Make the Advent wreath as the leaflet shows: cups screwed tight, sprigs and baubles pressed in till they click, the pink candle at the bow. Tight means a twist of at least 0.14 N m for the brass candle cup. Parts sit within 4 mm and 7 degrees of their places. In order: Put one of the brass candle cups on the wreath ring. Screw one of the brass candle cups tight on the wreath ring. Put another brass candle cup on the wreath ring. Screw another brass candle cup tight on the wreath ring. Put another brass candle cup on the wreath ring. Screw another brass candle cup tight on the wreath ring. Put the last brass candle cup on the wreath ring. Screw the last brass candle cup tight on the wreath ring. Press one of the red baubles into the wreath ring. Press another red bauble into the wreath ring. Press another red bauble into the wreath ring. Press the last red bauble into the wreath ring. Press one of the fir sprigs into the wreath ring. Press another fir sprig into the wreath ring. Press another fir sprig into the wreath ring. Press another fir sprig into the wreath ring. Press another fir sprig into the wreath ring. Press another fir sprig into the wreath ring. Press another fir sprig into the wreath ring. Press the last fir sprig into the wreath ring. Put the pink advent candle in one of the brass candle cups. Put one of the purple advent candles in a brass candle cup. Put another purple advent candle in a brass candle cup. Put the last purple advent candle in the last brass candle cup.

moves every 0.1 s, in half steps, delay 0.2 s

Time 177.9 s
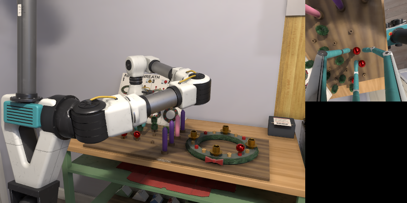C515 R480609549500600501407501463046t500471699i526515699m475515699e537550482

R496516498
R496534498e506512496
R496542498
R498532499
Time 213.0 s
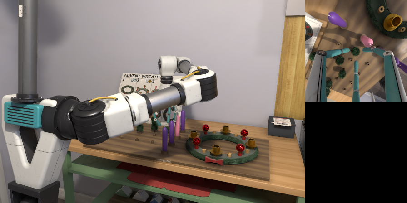C515 R516610560499600500469500405051t500468699i527515699m473516699e540545475

R493538501
R493546501
R495536502e501512503
R497518501
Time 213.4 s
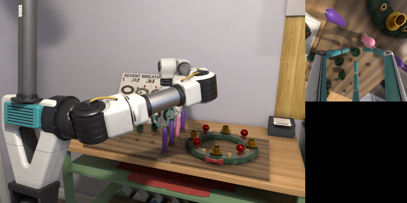C515 R515614560499600500469500405051t500468699i527515699m473516699e540546475

hold
hold
hold
R496498498t500502500i498499500m502499500
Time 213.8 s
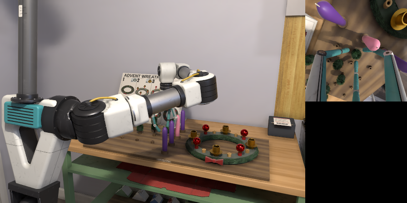C515 R515618560499600500469500405051t500468699i527515699m473516699e540547475

Rt500507500i493496500m504498500
Rt500510500i496498500m504498500
Rt500504500i496498500m504498500
Rt500503500i496498500m504498500
Rm504497500
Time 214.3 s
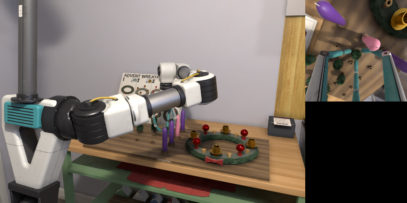C515 R515618560499600500469500405038t500476699i522513699m476514699e541547475

Rt500504499i495498498m505497498
Rt500511497i486492495m514492495
Rt500518494i478487491m523487491
Rt500518494i477487491m524487491
